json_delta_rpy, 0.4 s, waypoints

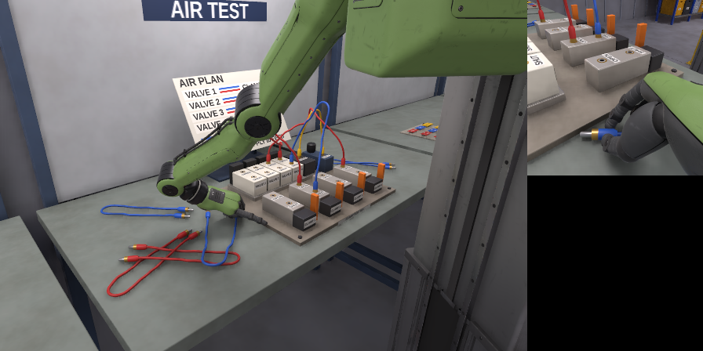R 244 -489 862, -23 -47 -85, -93 35 6, 0, tips 20 41 122, 23 63 126, 6 34 91, -17 145 97. Base. Camera 304 396 1361, -15 -91 -39, -99 16 0

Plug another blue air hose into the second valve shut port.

{"arm": {"position": {"x": 0.2, "y": 0.2, "z": 10.1}, "rotation": {"roll": -1.1, "pitch": 1.6, "yaw": -3.3}, "thumb": {"thumb_x": 1.3, "thumb_y": 13.7, "thumb_z": -5.5}, "index": {"index_x": -1.5, "index_y": -12.4, "index_z": -4.0}, "middle": {"middle_x": 0.1, "middle_y": -0.3, "middle_z": -0.2}, "ring": {"ring_x": 0.1, "ring_y": 0.0, "ring_z": -0.1}}}
